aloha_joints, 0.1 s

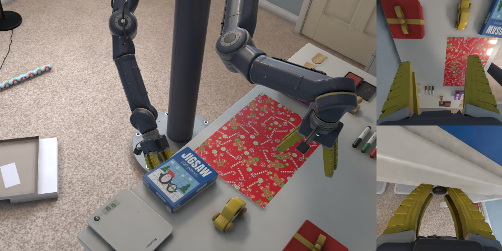R joints 51 -17 -115 31 41 4 9, 606 316 24, 38 74 -56, 92 -22 34, 28. L joints 76 19 65 62 64 139 53, 560 722 405, 0 0 -100, 0 -100 0, 110. Camera 1346 776 1265, -59 -32 -74, -55 83 8
[1.319, 0.340, 1.131, 1.077, 1.119, 2.430, 0.927, 1.00, 0.896, -0.297, -2.003, 0.546, 0.715, 0.067, 0.166, 0.25]

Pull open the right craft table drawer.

[1.319, 0.341, 1.131, 1.074, 1.121, 2.429, 0.929, 1.00, 0.896, -0.306, -2.028, 0.528, 0.717, 0.086, 0.175, 0.00]
